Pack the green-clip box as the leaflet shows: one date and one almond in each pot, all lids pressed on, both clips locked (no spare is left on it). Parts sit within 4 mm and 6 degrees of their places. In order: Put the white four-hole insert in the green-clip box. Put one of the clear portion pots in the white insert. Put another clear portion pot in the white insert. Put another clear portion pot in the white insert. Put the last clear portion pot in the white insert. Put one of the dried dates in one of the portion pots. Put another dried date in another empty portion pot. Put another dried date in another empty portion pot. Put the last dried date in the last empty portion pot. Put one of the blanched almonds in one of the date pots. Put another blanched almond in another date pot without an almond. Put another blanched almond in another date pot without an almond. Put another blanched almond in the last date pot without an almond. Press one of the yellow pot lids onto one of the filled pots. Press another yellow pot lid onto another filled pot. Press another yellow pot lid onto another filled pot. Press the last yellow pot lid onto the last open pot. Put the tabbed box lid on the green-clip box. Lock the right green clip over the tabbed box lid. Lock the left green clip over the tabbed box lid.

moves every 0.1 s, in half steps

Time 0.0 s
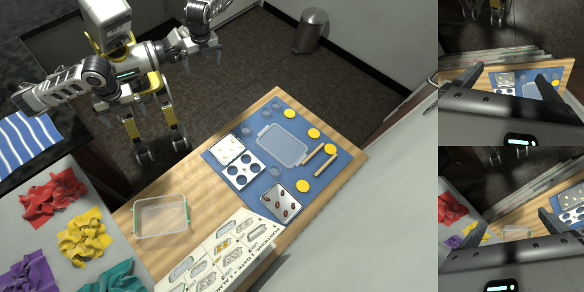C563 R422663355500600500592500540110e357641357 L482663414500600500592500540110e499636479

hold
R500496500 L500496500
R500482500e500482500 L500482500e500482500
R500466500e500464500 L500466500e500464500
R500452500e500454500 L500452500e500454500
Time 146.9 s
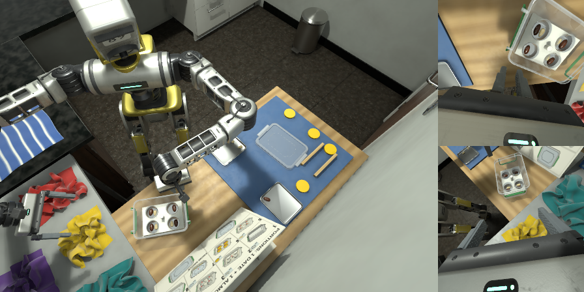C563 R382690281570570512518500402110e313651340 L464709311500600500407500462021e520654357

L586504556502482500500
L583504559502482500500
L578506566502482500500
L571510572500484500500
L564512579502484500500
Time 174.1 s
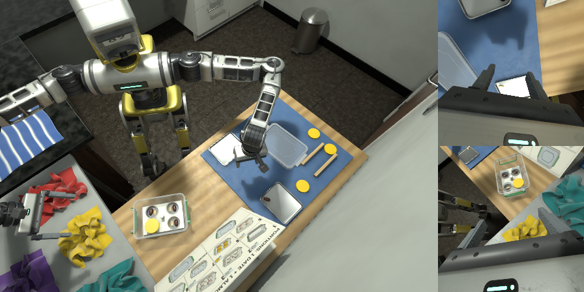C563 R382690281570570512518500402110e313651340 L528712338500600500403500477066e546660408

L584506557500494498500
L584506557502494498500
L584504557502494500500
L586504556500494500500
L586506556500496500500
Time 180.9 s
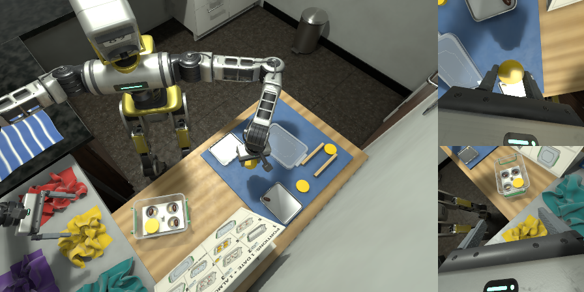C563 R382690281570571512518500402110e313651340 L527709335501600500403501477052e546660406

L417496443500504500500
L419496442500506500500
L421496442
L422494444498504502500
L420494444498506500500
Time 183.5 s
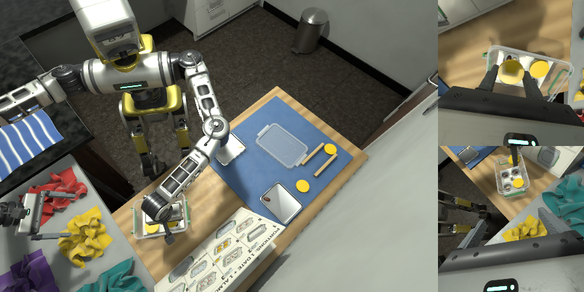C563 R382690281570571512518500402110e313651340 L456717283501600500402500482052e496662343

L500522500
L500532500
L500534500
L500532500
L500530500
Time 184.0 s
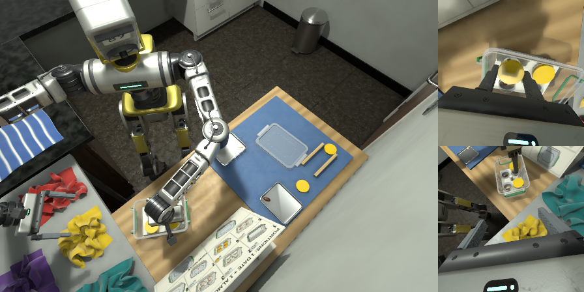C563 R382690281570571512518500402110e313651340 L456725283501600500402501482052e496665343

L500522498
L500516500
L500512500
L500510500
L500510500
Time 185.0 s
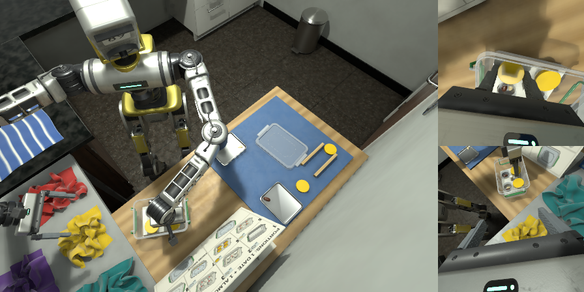C563 R382690282570571512518500402110e313651340 L456730283500600500402500482052e495668343

hold
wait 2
L500506500
L500500500
L500494500
L502490500
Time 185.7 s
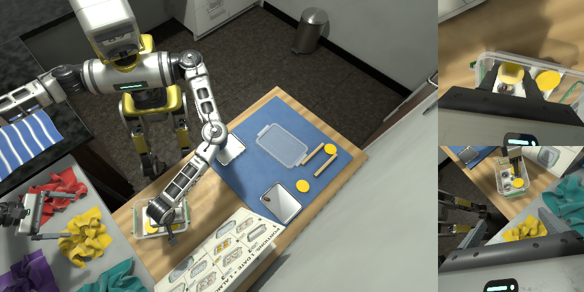C563 R382690281570571512518500402110e313651340 L456730283501600500402501482052e495668343

L500486500
L500488500
hold
hold
hold
L500506500
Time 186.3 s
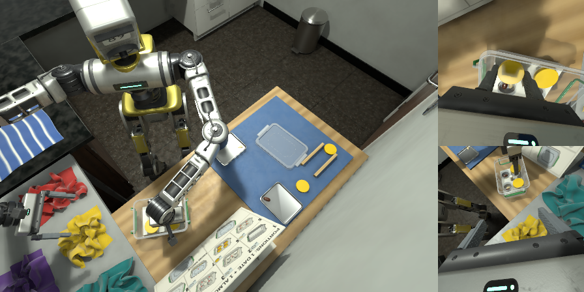C563 R382690281570571512518500402110e313651340 L456728283501600500402500482052e496667343

L498510500
L498512500
L498508500
L500506500
L500504500
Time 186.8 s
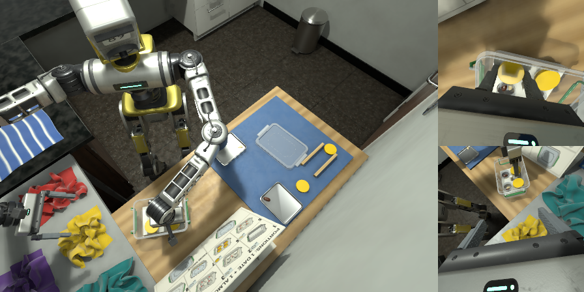C563 R382690281570571512518500402110e313651340 L456730283500600500402500482052e495668343

hold
hold
L500502500500500500514
L500502500500500500511
L500500500
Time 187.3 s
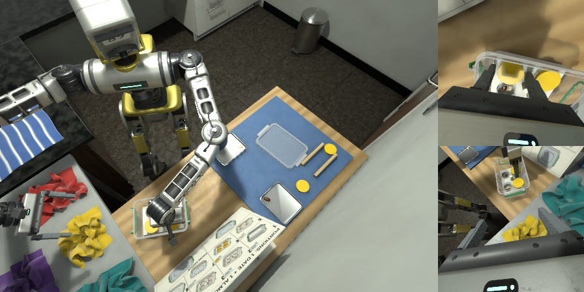C563 R382690281570571512518500402110e313651340 L456731283501600500402500482063e495668343

hold
hold
hold
L500484500
L500466500
L500444500
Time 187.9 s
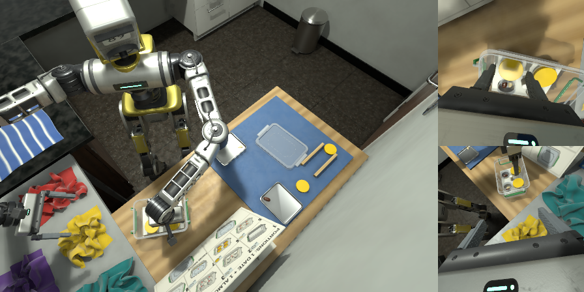C563 R382690281570571512518500402110e313651340 L456726283501600500402500482063e496667343

L504432501500500502503
L518426509
L536430519500496500500
L559452533500490498500
L577478542500486498500
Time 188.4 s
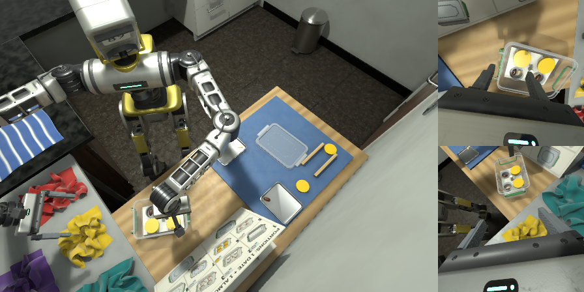C563 R382690281570570512518500402110e313651340 L465710288501600499402501478066e505659346

L586496546498484500500
L586500546498484500500
L586502546498486498500
L585502547500486498500
L587502548500486498500
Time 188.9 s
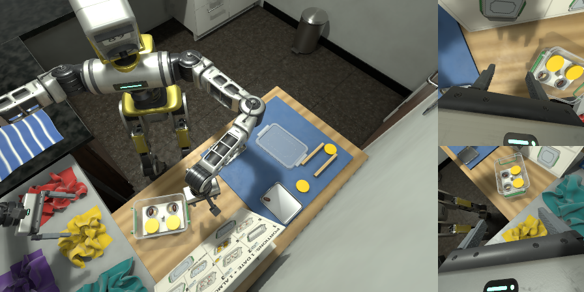C563 R382690281570570512518500402110e313651340 L488710301502600497407500464066e525659361

L587502548500486500500
L588504546498486500500
L590506542498486498500
L592506535500486498500
L593506529500486498500
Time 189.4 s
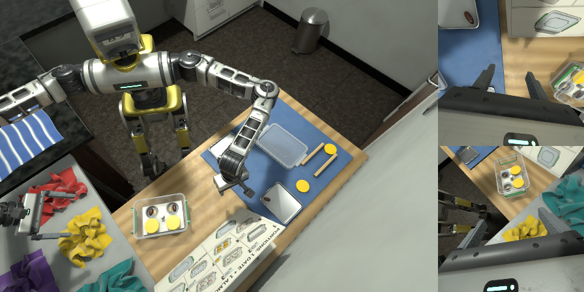C563 R382690281570570512518500402110e313651340 L512711312503600495412500453066e538660379

L596508522498486498500
L597510518498486498500
L597510516498486498500
L594508514500486498500
L594508514500486498500
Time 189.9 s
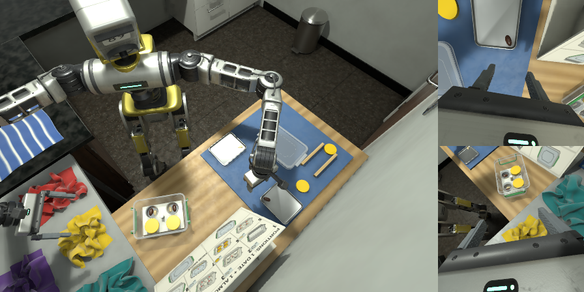C563 R382690281570570512518500402110e313651340 L538713316504600494419500442066e543661390

Re500500502 L597508516497486496500e507494525
L597508516497486496500
L597508516498486498500
L596510514498486498500
L596510514497486496500
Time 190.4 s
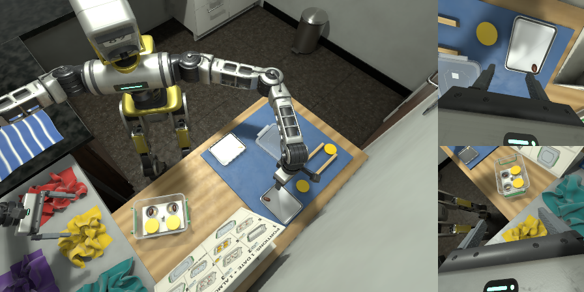C563 R382690281570571512518500402110e313651340 L564715320507600493427500431066e544661394

L590510513497484496500
L582514511497484496500
L569524507498490498500
L554532504
L537538501
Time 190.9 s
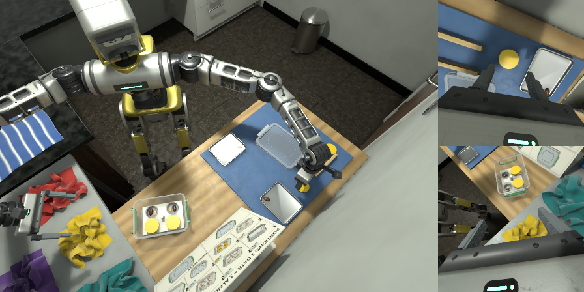C563 R382690281570571512518500402110e313651340 L582721322509599492434500425066e543663390

L522538498
L511532496
L506524497
L504514499
hold
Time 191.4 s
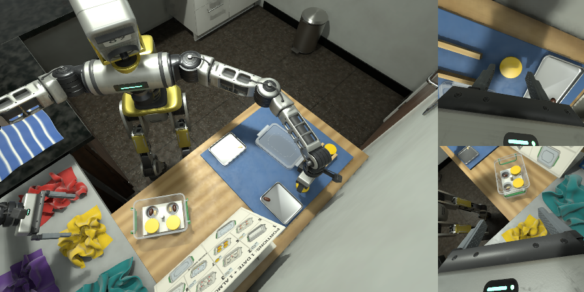C563 R382690281570571512518500402110e313651340 L585728322509599492433500425066e541666387

hold
hold
L500510498
L500520498
L500526498
L500524500
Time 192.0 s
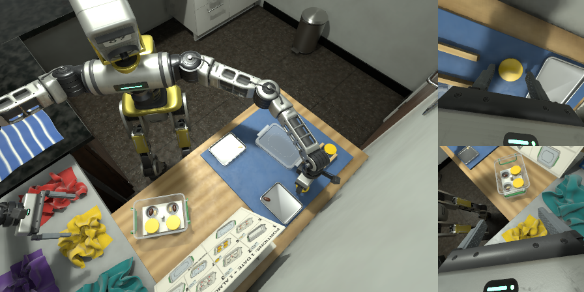C563 R382690281570571512518500402110e313651340 L585732322509599492433500425066e541667386

L500520500
L502514500
L500508500
hold
L500500500
hold
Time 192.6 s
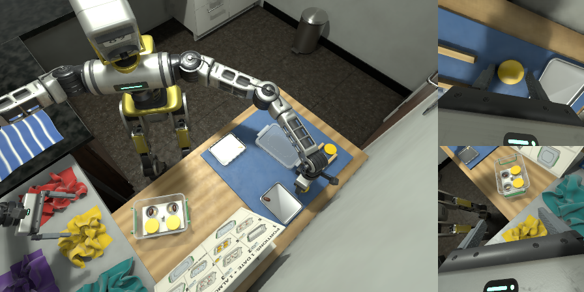C563 R382690281570571512518500402110e313651340 L585735322509599492433500425066e541669385

hold
L500500500500500500460
L500500500500500500460
L500500500500500500460
L500500500500500500490
L500500500500500500490
L500500500500500500490
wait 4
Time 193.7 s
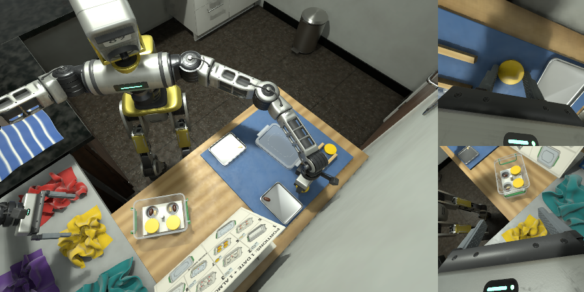C563 R382690281570571512518500402110e313651340 L585735322509599492433500425052e541669385

L500484500
L498464500
L494444499
L483432497
L458434494500506500500
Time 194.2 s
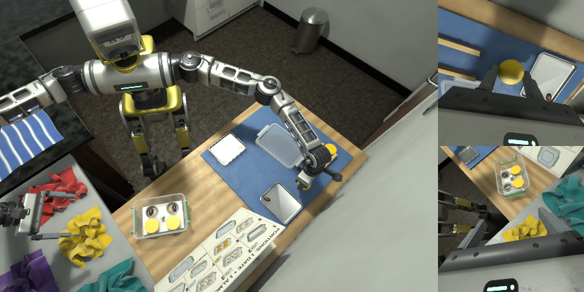C563 R382690281570571512518500402110e313651340 L582722321509599492433500426052e542665388

L431446491502510500500
L412464489502514500500
L404478488500514500500e508486521
Re500506498 L402486489500514502500
L400488487500514502500
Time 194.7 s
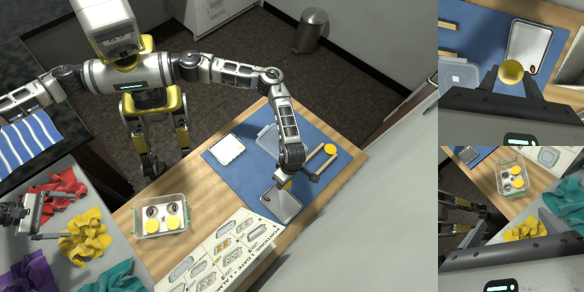C563 R382690282570571513518500402110e313651340 L559715318509599491425501434052e544661395

L398488487500514502500
L398484487500516502500
L400484489500516502500
L400484487500514502500
L402486487500514500500e491490473
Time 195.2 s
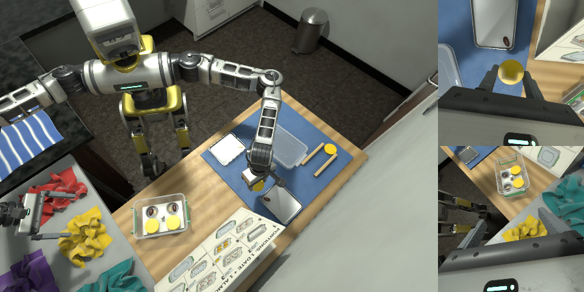C563 R382690281570571512518500402110e313651340 L532710315507599490416500445052e543661392

L402486489500514500500
L402488487500514502500
L401490485500514502500
L401492483500514500500
L402494480500512500500e470490443
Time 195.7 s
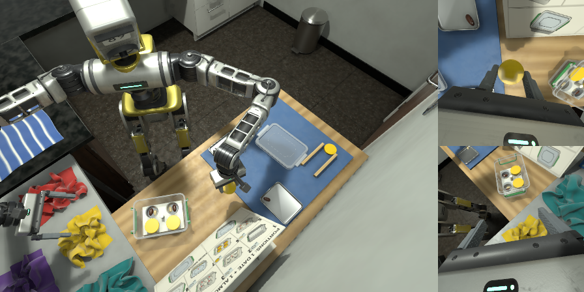C563 R382690281570571512518500402110e313651340 L505707311506599489410500456052e539659381

L402496476500510500500
L401498474500510500500
L401498474500512502500
L403498474500512502500
L404498476500510500500
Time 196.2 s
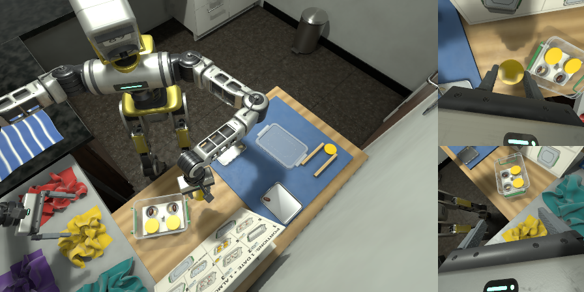C563 R382690281570571512518500402110e313651340 L479707304504599489406500466052e528657364

L404498476500510500500
L404498476498512500500
L402498476498512500500
L402500476500510500500
L403500474500510500500e424492456
